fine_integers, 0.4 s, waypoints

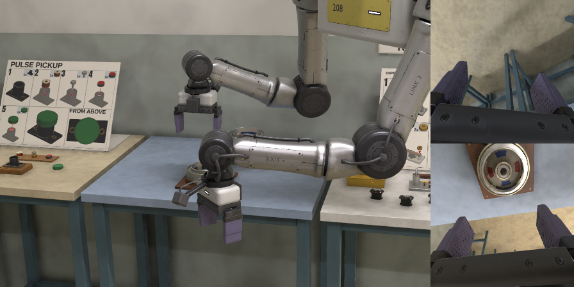R 268 -431 167, 1 -2 -100, -70 72 -2, 94. L 448 -1 81, 0 0 -100, 0 -100 0, 94. Camera 1120 1227 710, -46 -84 -30, -87 49 -3
26779,-43134,16724,-11810,29097,-355,9400,44815,-137,8085,31403,0,-6,9400

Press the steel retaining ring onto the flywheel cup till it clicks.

26476,-42474,17524,-11983,29063,-50,9400,44868,12,8077,31415,27,2,9400
